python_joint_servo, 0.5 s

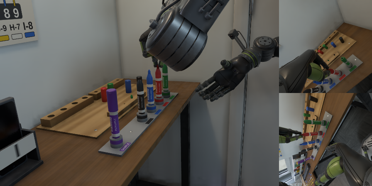R joints -22 11 -36 111 49 -38 76, 233 113 842, -6 100 8, 61 10 -79, 96, tips 15 -12 123, 21 106 124, 4 106 125, -13 107 122, -28 104 102. L joints 19 36 -43 128 9 -99 63, 390 176 881, -5 1 -100, -97 -23 5, 0, tips 15 -34 125, 17 -52 126, 7 -44 67, -10 -42 60, -21 -40 54. Torso joints 477. Camera -161 775 1045, 70 -65 -30, -70 -71 -6
right.servo_j([-0.384, 0.192, -0.621, 1.932, 0.854, -0.656, 1.335])
right.gripper.move(0.096)
right.move_thumb(0.015, -0.012, 0.123)
right.move_index(0.021, 0.106, 0.124)
right.move_middle(0.004, 0.106, 0.125)
right.move_ring(-0.013, 0.107, 0.122)
right.move_little(-0.028, 0.104, 0.102)
left.servo_j([0.328, 0.625, -0.748, 2.240, 0.156, -1.729, 1.094])
left.gripper.move(0.000)
left.move_thumb(0.015, -0.034, 0.125)
left.move_index(0.017, -0.052, 0.126)
left.move_middle(0.007, -0.044, 0.067)
left.move_ring(-0.010, -0.042, 0.060)
left.move_little(-0.021, -0.040, 0.054)
torso.move(0.477)

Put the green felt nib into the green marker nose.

left.servo_j([0.327, 0.625, -0.749, 2.239, 0.155, -1.728, 1.094])
left.gripper.move(0.014)
left.move_thumb(0.015, -0.027, 0.124)
left.move_index(0.015, -0.065, 0.125)
left.move_middle(0.007, -0.044, 0.072)
left.move_ring(-0.010, -0.041, 0.063)
left.move_little(-0.021, -0.040, 0.057)
